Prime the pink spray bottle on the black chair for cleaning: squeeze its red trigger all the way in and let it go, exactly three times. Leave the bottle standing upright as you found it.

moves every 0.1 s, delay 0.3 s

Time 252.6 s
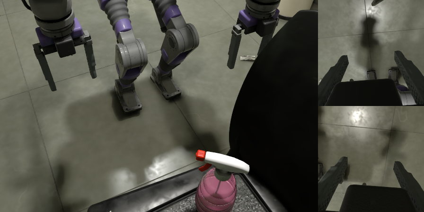C550 R454633377500600500410500457080e449509457 L555641403500600500410500457080e537521485

hold
R505501497497500499500
R513502493493501497500
R522504488489501496500
R529506484486502495500
R533506483484502494500
R534506483483502493500
R534505482482502493500
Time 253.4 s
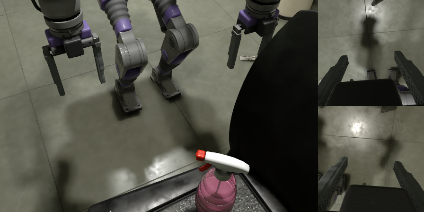C550 R460634374504599489409499458080e450508458 L555641403500600500410500457080e537521485

R534504482482501494500
R534503483483501494500
R534504482483502493500
R533504482483502493500
R534503483483502494500
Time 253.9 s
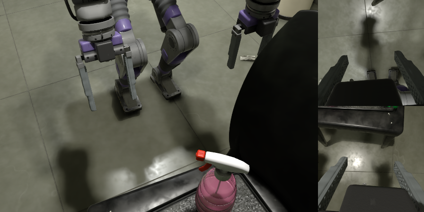C550 R479637364515590458408497462080e455510457 L555641403500600500410500457080e537521485

R533503483483502494500
R533503483483502493500
R533502483483502493500
R533502484483501494500
R533502484483501494500
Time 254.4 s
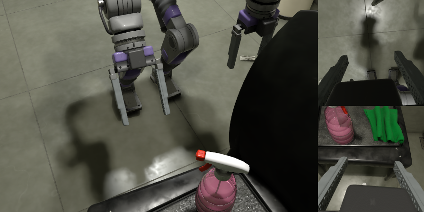C550 R497639355522570432406497466080e462517452 L555641403500600500410500457080e537521485

R533502484483502494500
R531502485484502494500
R528502487485502494500
R525501488487501495500
R522501490488501496500
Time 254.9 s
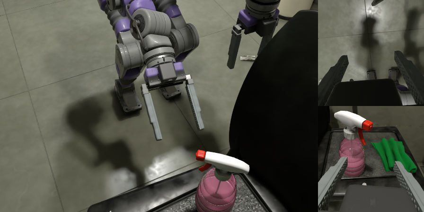C550 R514640346526543414405498470080e473532445 L555641403500600500410500457080e537521485

R517500492490501496500
R509500495
R503499498
hold
hold
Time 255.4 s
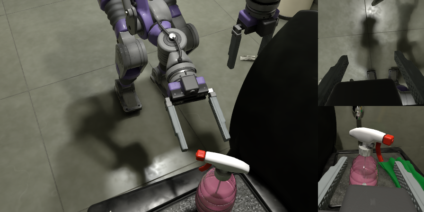C550 R526641341527522406404500472080e481547442 L555641403500600500410500457080e537521485

R502504487500502500500
R504507475500505500500
R506508468500508500500
R507507468500509500495
R506506472500510500500
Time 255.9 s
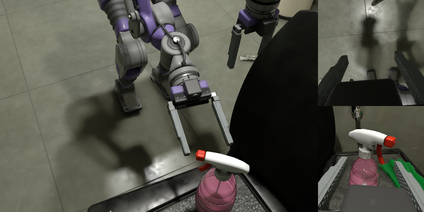C550 R527641337525521406403500474080e481549441 L555640404500600500410500457080e537521485

R503506477500511500488
R501504483500510500500
R499503489499508500500
R498501495499505500500
R499501498500502500491
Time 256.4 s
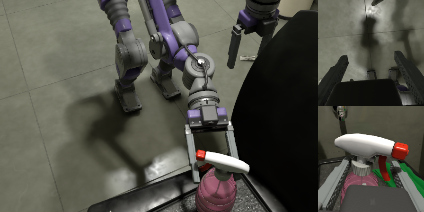C550 R530645324510522403401500490068e485561440 L555641403500600500410500457080e537521485

R502500499
R504501499500498500490
R506500499500495500500
R506501499500493500490
R506500499500494500490
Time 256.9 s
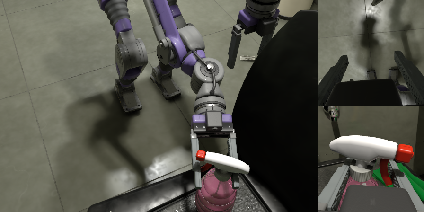C550 R530645320502521402400500497055e486565440 L555641403500600500410500457080e537521485

R503500500500496500490
R502500500
hold
hold
R501500500500494499500
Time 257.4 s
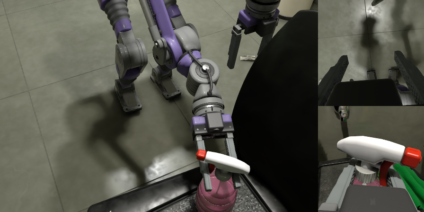C550 R532645320511521403401500489045e485564440 L555641403500600500410500457080e537521485

R503499500500488499500
R503499499500486500500
R503499500500487500500
R502500500500490500500
R501500500500494500515
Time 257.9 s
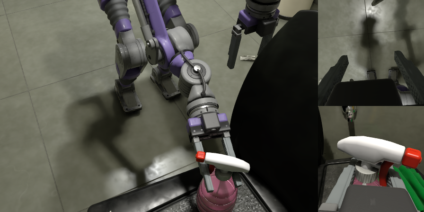C550 R533645320519521404402500480044e483563439 L555641403500600500410500457080e537521485

R499500499500498500509
R497501499500500500519
R497501499
R496501498500500499513
hold
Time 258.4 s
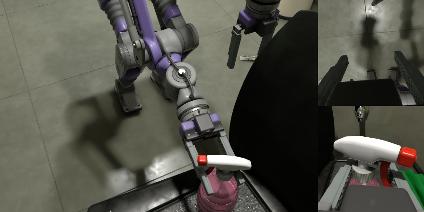C550 R534645320533521408406500466055e479561437 L555641403500600500410500457080e537521485

R498500500500501500500
R496500501500507500500
R494500502500513500500
R495500502500514500500
R496500501500512500500
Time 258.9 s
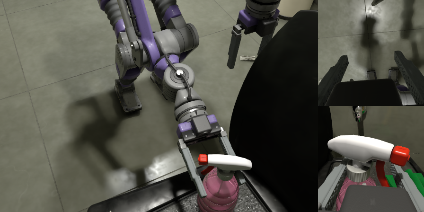C550 R532646319531521407405500468070e479562436 L555641403500600500410500457080e537521485

R497500500500508500500
R498500500500505500490
R501500500
R504500500500500500483
R505500501
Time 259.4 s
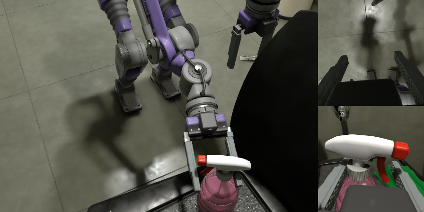C550 R530645320513521403401500487070e483563439 L555641403500600500410500457080e537521485

R505501501500500500490
R504501501500500500490
R502501500500500500490
R501500500500500500490
hold
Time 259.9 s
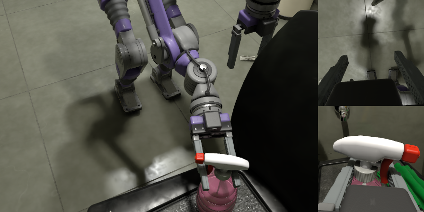C550 R532646320512521403401500488048e484564440 L555640403500600500410500457080e537521485

hold
R499500500500500499508
R497500500500500499518
R495500499
R496500499500500500506
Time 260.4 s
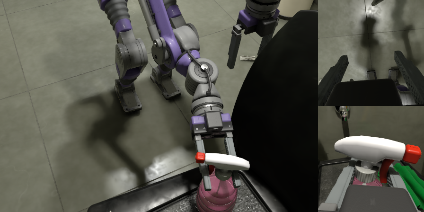C550 R532646320512521403401500488045e485564440 L555641403500600500410500457080e537521485

hold
R499501500500500500492
hold
R501500500500500500485
R503500500
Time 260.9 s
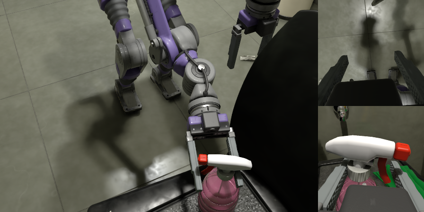C550 R531645320512521403401500488067e484563439 L555641403500600500410500457080e537521485

R505499501500500500490
R505499501500500500490
R503500500500500500490
hold
hold
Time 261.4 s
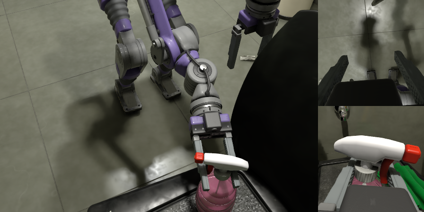C550 R531646320512521403401500488047e484564439 L555641403500600500410500457080e537521485

R498500500500500499508
R496500500500500499518
R495500500
R496500499500500500518
R496500499
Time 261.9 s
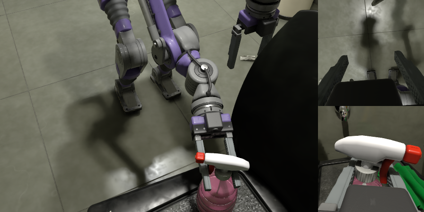C550 R532646320512521403401500488045e485564440 L555641403500600500410500457080e537521485

R498500500500500500506
R499500502500499500500
R500499504500497500500
R499497511500495500500
R498495520500493500500
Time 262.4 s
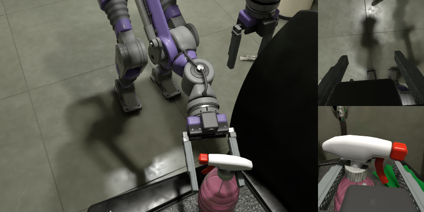C550 R530646320512521403401500488078e484563439 L555641403500600500410500457080e537521485

R495493531500492500500
R492491538500493500500
R488490544500495500500
R487490546500496500500
R488491541
